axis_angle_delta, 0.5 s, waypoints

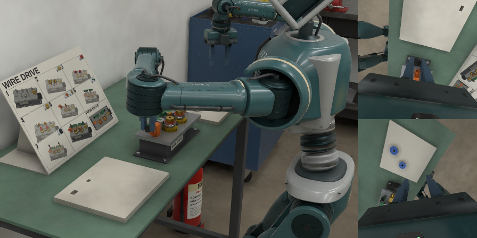R 387 -332 186, 0 0 -100, -77 -64 0, 45. L 420 160 126, -1 0 -100, 100 1 -1, 17. Base. Camera -234 1415 791, 37 -83 -41, -91 -42 3

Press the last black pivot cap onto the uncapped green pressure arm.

left position: 4.9 -9.3 -0.2; rotation: -0.40 -0.44 -0.81 1.1; gripper: 0.0
